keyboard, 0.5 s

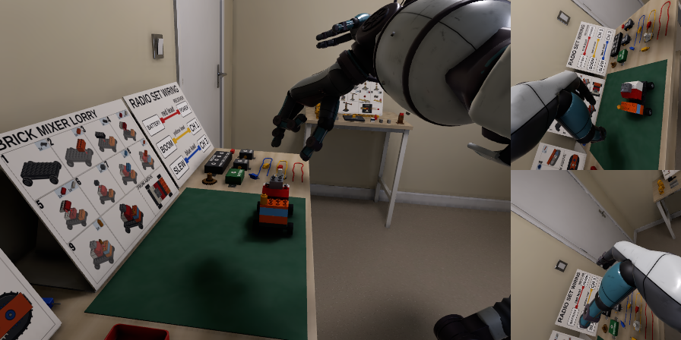R 225 -36 1109, -95 25 -17, -12 22 97, 119, tips 21 -14 152, 30 130 154, 6 130 155. L 80 186 646, -37 90 -23, 63 6 -78, 39, tips 21 -17 153, 21 -99 155, 9 -54 92. Base. Camera 414, 1 35 94, 100 -4 0

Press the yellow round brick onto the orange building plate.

L> d49 f11 s42
